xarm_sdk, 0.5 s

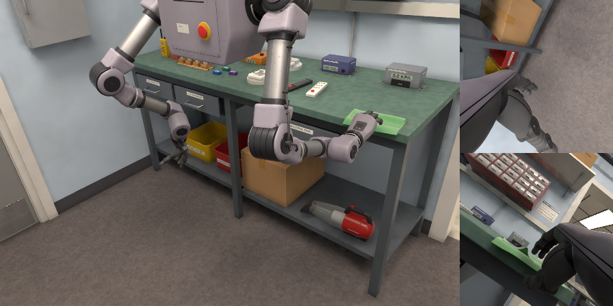R 381 -312 884, 82 7 -58, 57 6 82, 42, tips 15 18 124, 23 75 125, 5 76 125, -13 76 122, -34 76 109. L -18 328 695, -50 46 -73, -85 -11 51, 96, tips 15 12 123, 26 -105 124, 5 -106 125, -16 -106 122, -40 -102 103. Base. Camera -727 -780 1486, 59 62 -51, 69 -72 -8
right.set_servo_cartesian([380.5, -311.9, 884.4, 125.1, 0.6, 95.1])
right.set_gripper_position(374)
right.move_thumb(15.3, 18.3, 124.3)
right.move_index(23.0, 75.0, 125.2)
right.move_middle(5.0, 75.9, 124.7)
right.move_ring(-13.4, 76.1, 122.1)
right.move_little(-34.2, 76.1, 109.3)
left.set_servo_cartesian([-18.1, 327.9, 695.3, 145.3, 26.7, -100.1])
left.set_gripper_position(850)
left.move_thumb(15.0, 12.0, 123.1)
left.move_index(25.9, -105.4, 124.4)
left.move_middle(5.0, -106.2, 125.3)
left.move_ring(-16.1, -106.3, 121.7)
left.move_little(-39.7, -102.0, 103.2)
base.move(0.0, 0.0, 0.0)

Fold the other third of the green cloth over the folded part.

right.set_servo_cartesian([421.2, -309.5, 873.7, 122.9, 0.4, 93.3])
right.set_gripper_position(373)
right.move_thumb(15.2, 17.9, 124.2)
right.move_index(23.1, 74.9, 125.2)
right.move_middle(5.0, 75.8, 125.5)
right.move_ring(-13.8, 75.9, 122.1)
right.move_little(-34.2, 76.0, 109.3)
left.set_servo_cartesian([-17.2, 328.2, 695.2, 145.4, 26.7, -100.1])
base.move(0.0, -0.1, 0.0)
